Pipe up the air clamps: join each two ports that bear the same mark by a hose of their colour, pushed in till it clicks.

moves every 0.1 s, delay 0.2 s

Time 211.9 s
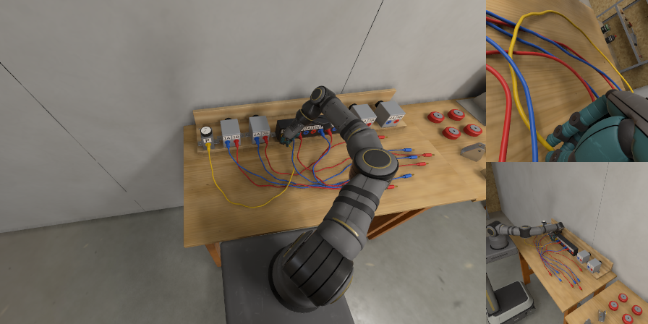C555 R542658390497598520416508447000t514531605i523543606m505543604e574601320 E491555

R499499507i493479489
R498499510t505537477
R498500512
R498500514
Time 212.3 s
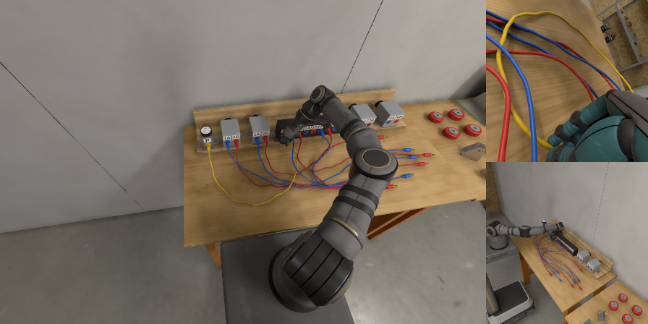C555 R542658391497598520416508447000t514534604i521545606m506545605e573601322 E491555

R498501515m498480488
R497501515i492477488
R497502514m497479487
hold
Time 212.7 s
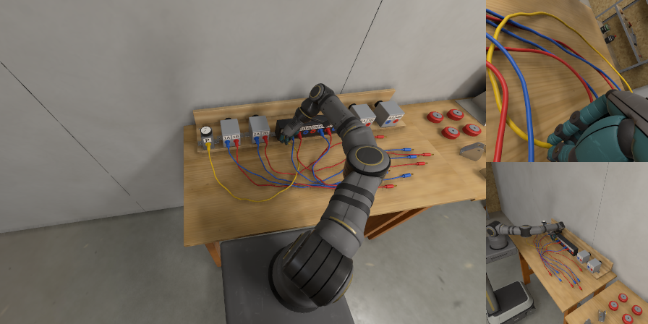C555 R541657394497598520416508446000t515535604i521545606m506546606e570601325 E491555

hold
Rt502531481i492479490m497481489
Rt501528485i493481492m497483491
R499502509t501525487i493483492m497484491
R499501503500500500500t500516492i495488495m498489494
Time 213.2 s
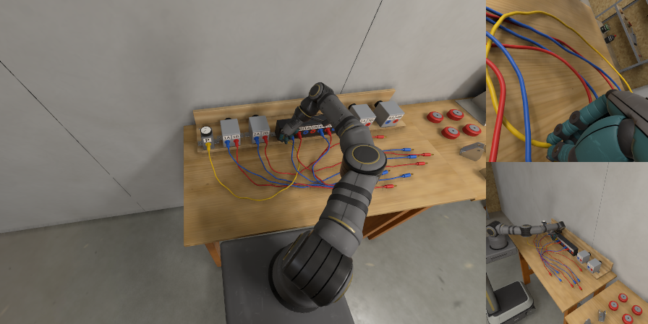C554 R541657394497598520416508446000t515536604i522546607m507547606e569602325 E491555

R499500497t498499499i497501499m499500498
R498500495t497487501i497510499m499508499
R497499496t497485501i499513499m500510499
R497498497t498486501i499509498m499509500
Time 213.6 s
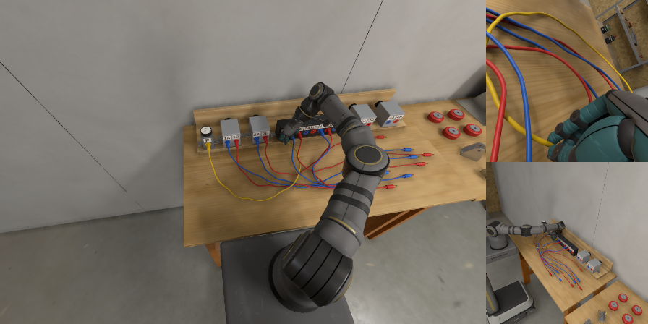C555 R541657392497598520416508446004t515533604i521550606m506549605e571601322 E491555

R499495498t499494500i500503499m499504500
R500489498t500499500i500499500
R502482496500501500500
R508478491499509500500t500501500e516490484
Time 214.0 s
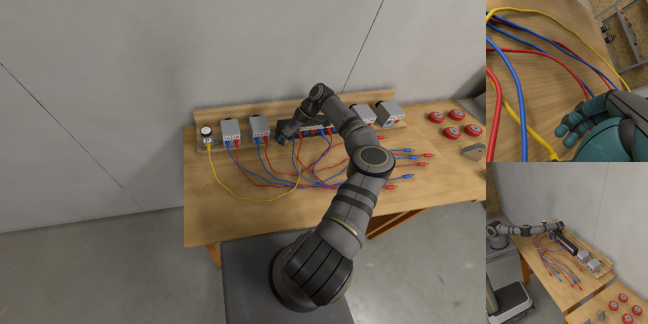C555 R541656391497598520416508447024t513521604i520557605m505557605e572599321 E491555

R515477485499518500500
R523483480498527501500
R528488477498531502500
R531494476498534502500
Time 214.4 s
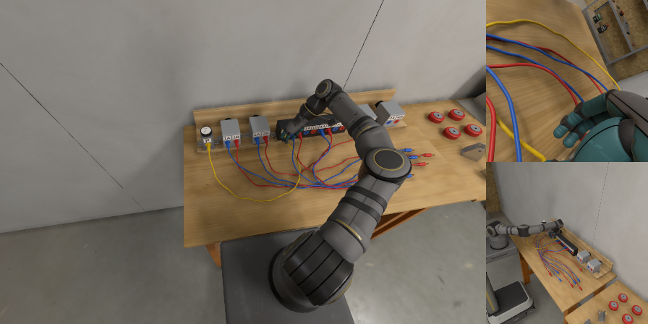C555 R544649388500598519410508458023t513522604i520557605m505557605e577597317 E491555

R533497476498534502500
R533499476498535502500e524490449
R533499476499535503500e519489449
R533499477499535503500e514488449
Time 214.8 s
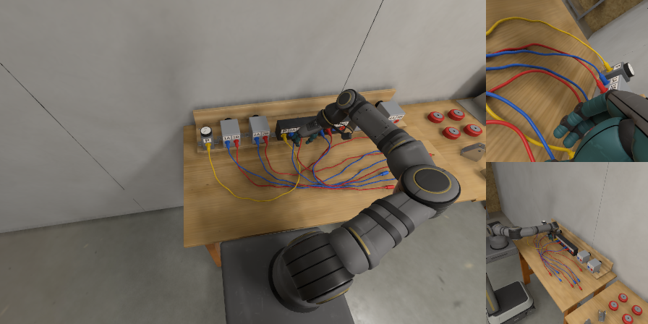C555 R556647378506599516400505501022t513522604i520557605m505557605e590590297 E491555

R533499477499534503500
R533499477499534503500
R533499476500534503500
R533499476500535502500
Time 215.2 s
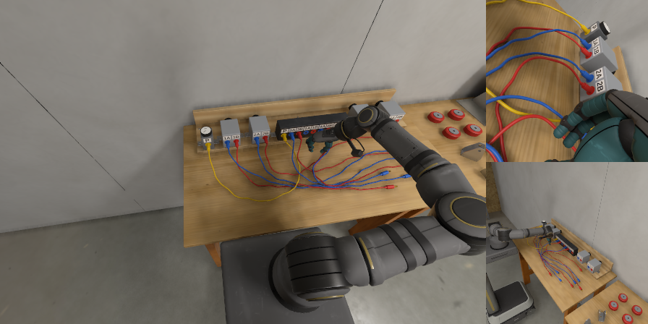C555 R568646370508599512409502542022t513522604i520557605m505557605e594585280 E491555

R533499476500535502500
R533499477500535502500
R533499477501534503500
R532499478501531502500
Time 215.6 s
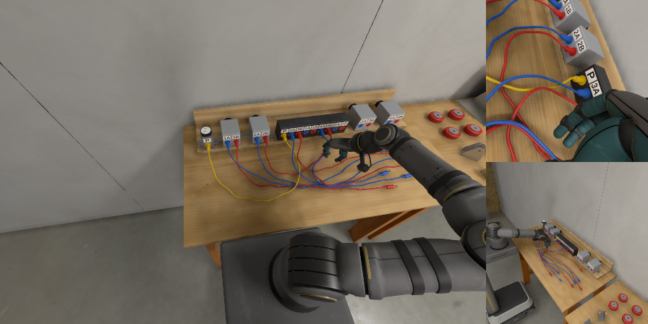C555 R579646362510599508435500576022t513522604i520557605m505557605e591577265 E491555

R529499480501527502500
R519499487500518501500
R509500494
R502500499
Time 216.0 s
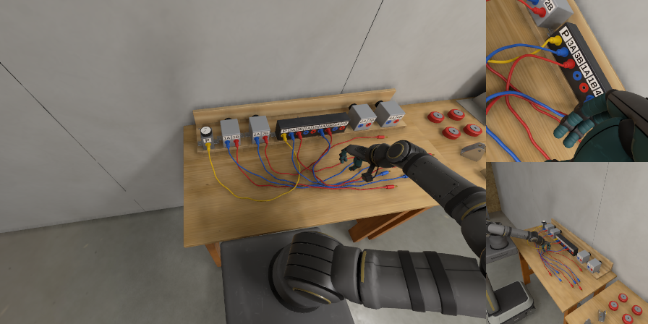C555 R590646355509599507464497593022t513522604i520557605m505557605e585569257 E491555

hold
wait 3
R499500502
hold
hold
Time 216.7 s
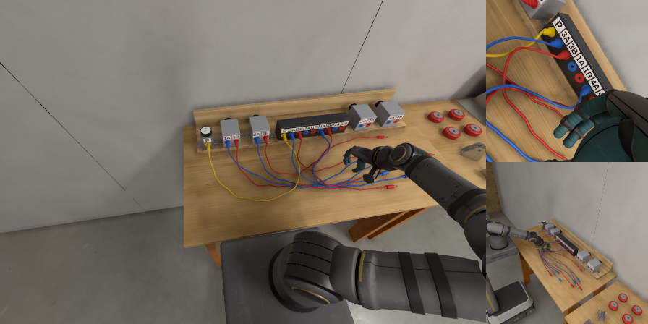C555 R590646354510599506465498594022t513522604i520557605m505557605e585569257 E491555

hold
B500499500
B500492500
B501479500
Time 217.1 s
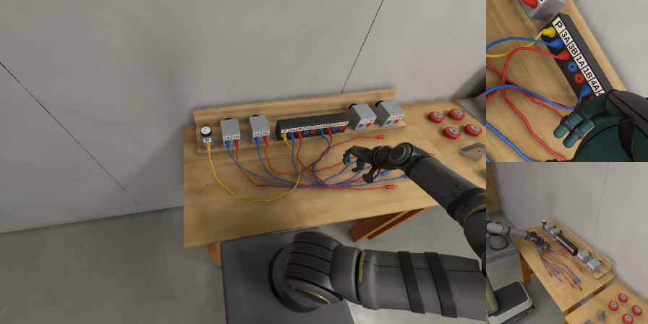C555 R590646354510599506465498594022t513522604i520557605m505557605e585569257 E491555

R502501501 B502463500
B503449501
B503441501
B503438501
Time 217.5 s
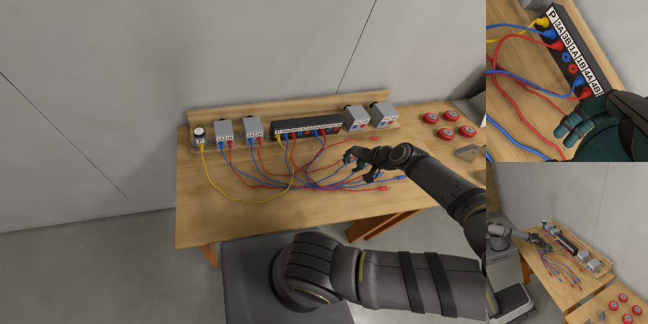C555 R591646354510599506465498594022t513522604i520557605m505557605e586569258 E491555

B502439501
B502445501
B502456501
B502470500
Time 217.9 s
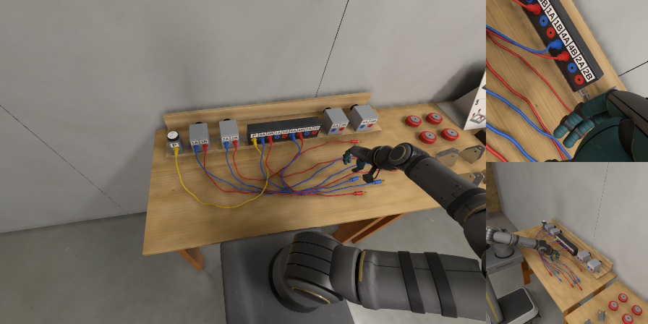C555 R590646354509599506465498594022t513522604i520557605m505557605e584569257 E491555

B501486500
hold
hold
hold
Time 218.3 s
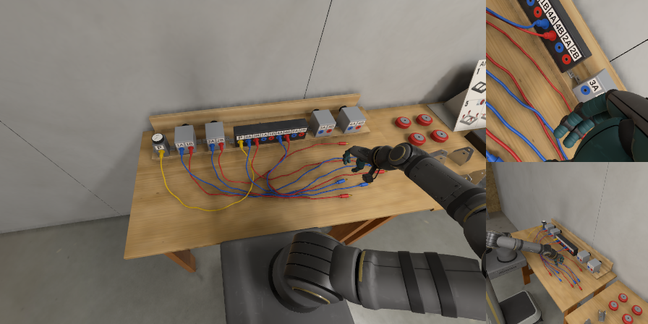C555 R589646354509599506465498594022t513522604i520557605m505557605e584569257 E491555

hold
hold
hold
R501515499
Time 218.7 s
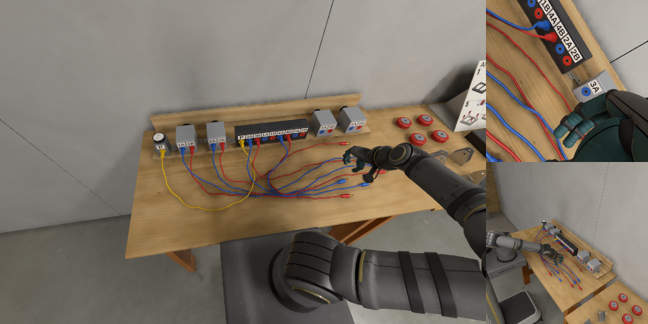C555 R590646354510599506465498594022t513522604i520557605m505557605e585569257 E491555

R502531497
R503542496500501500500
R502540496
R501527497
hold
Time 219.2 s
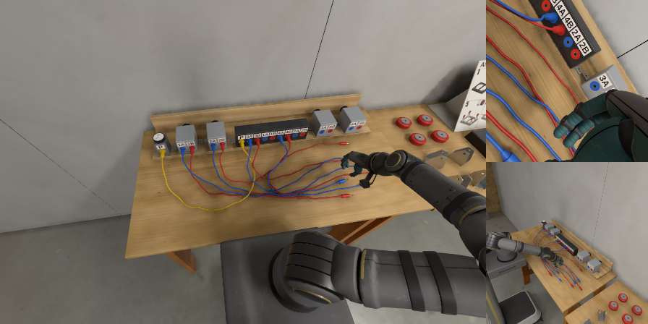C555 R591656353509599506466498594022t513522604i520557605m505557605e588573260 E491555

hold
hold
hold
R499504500500501500500
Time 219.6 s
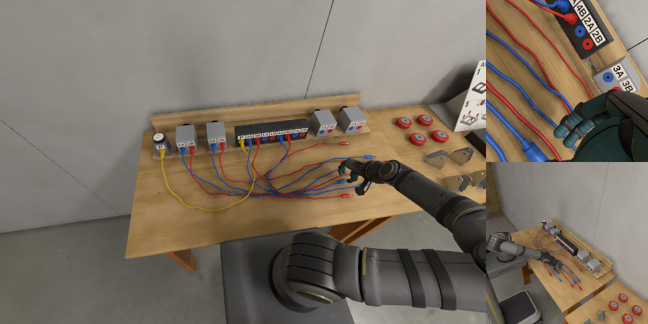C555 R591661353510599506466498594022t513522604i520557605m505557605e589574260 E491555

R497508499
R496514499500502500500
R497517500
R498517500
R499514500
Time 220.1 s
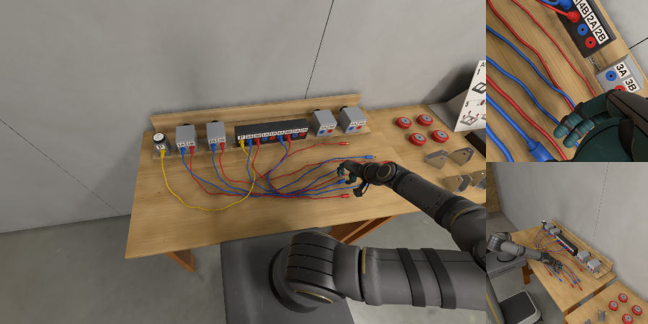C555 R590664352510599506467497595022t513522604i520557605m505557605e589574262 E491555

R500508501
R500504500
hold
hold
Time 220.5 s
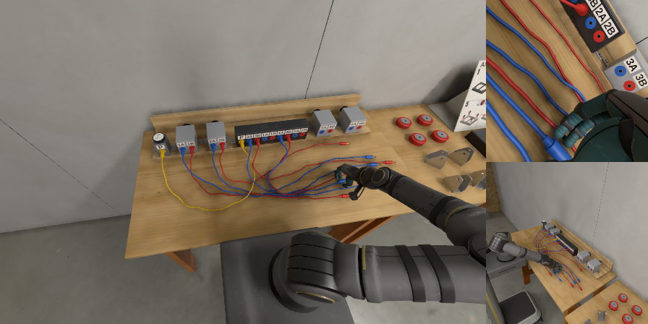C555 R590668352510599506468497595022t513522604i520556605m505557605e590575264 E491555

R500501501t500504500i500495500m500496500
R500501501500499500500
Rt500505500i500494500m500496500
Rt500504500i500494499m500496500
R500501500500499500500t500504500i500493499m500496500
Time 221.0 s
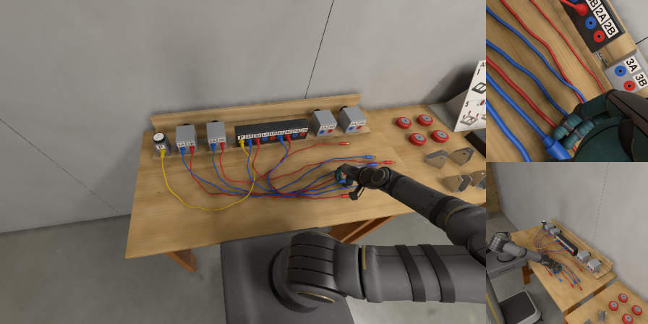C555 R590668352510599506467497595016t513525604i520554606m505554605e590575263 E491555

R500499500t500504500i500494500m500496500
R499487501500495500500t500502499i499499499m500499499
R495473502500491499500t501509497i498496498m500497498
R483458508500482499500t502515494i498494497m500495497
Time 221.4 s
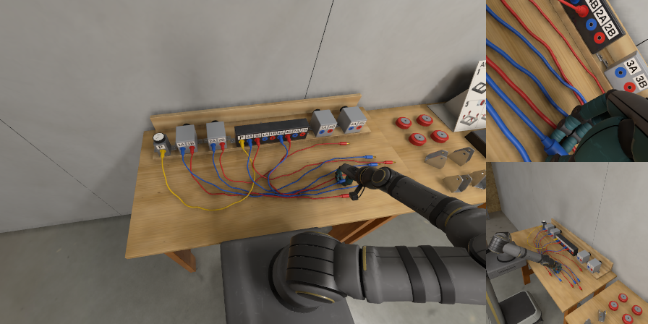C555 R590668352510599506466497594011t512526605i521549606m505550605e590576262 E491555

R469452514499474500500t502516494i499492497m500494497
R454457521499467500500
R443468526499465500500
R436480529500464500500
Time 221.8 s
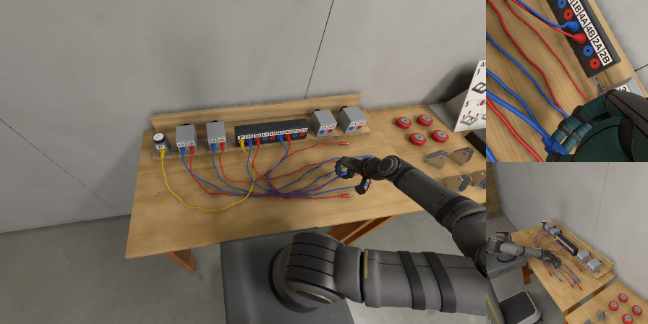C555 R583654355509599508446498584009t513529604i520550605m506550604e590577260 E491555

R432488531500464500500e508516550
R431495531500464500500e504519558
R431499531499465500500e498520564
R431503531500465499500e491520567
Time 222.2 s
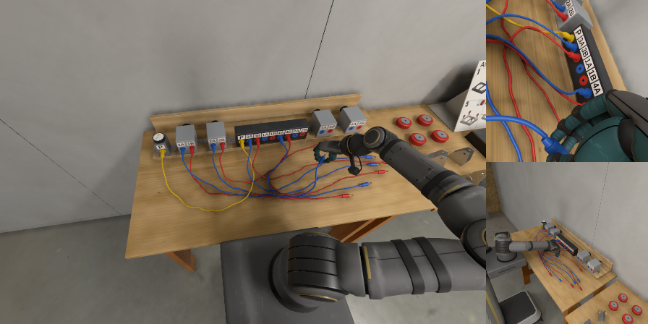C555 R561647365505599511416499554009t512529604i521549605m506550604e593581276 E491555

R431506531500465499500
R434512531500465499500
R439518531500467500500
R454523527500475500500
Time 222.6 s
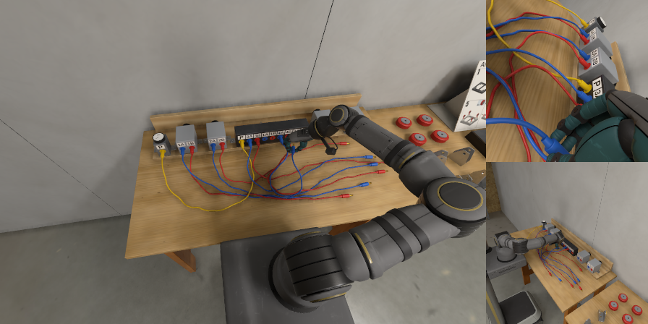C555 R538648375501599511401500514009t512529604i521549605m506550604e588589300 E491555

R470525521500484500500
R486519512
R495510506501497500500
hold
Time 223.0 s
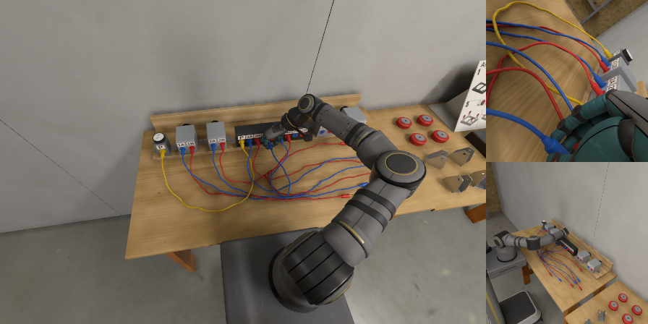C555 R523655383498599511401500486009t512529604i521549605m506550604e580595314 E491555

hold
R500499500
hold
hold
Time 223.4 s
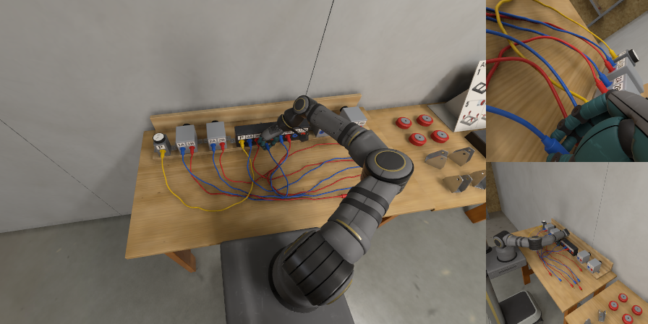C555 R522658385498599511401500484009t512529604i521549605m506550604e578597316 E491555

R500499499
hold
hold
hold
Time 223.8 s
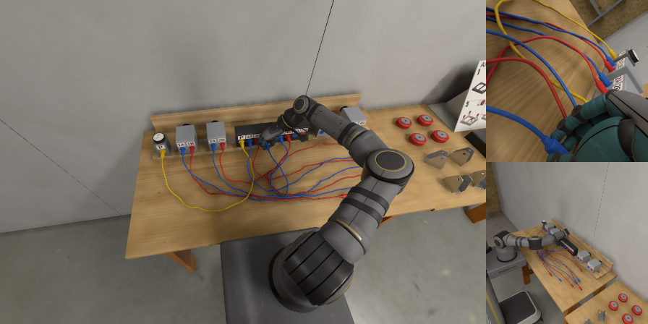C555 R522657385498599511401500484009t512529604i521549605m506550604e578597316 E491555

R500499502499504500500t502517494i498491497m499492497
R499499504498508500500t503519493i498490496m499491496
R499499506m499490496
R498500506
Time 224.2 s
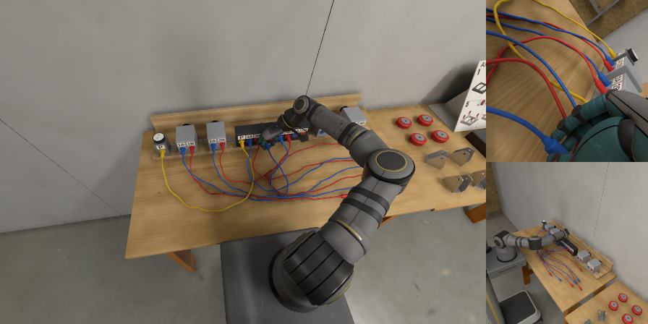C555 R522657385499599511401500488008t512529604i521549605m506550604e578596316 E491555

R499500506
R499500505
R499500505
R499500507
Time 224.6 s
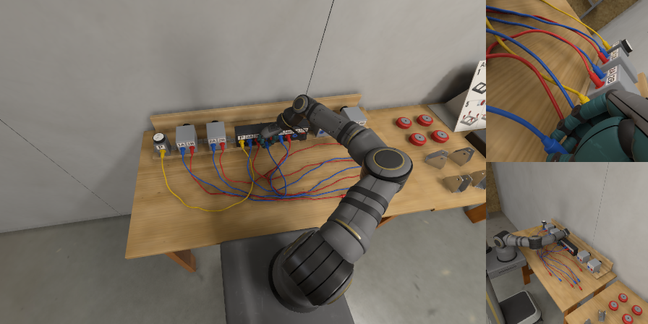C555 R521657387499600510400500491008t513529604i521549605m506550605e577596317 E491555

R498500509
R498499511
R498499509
R500500507500501500500
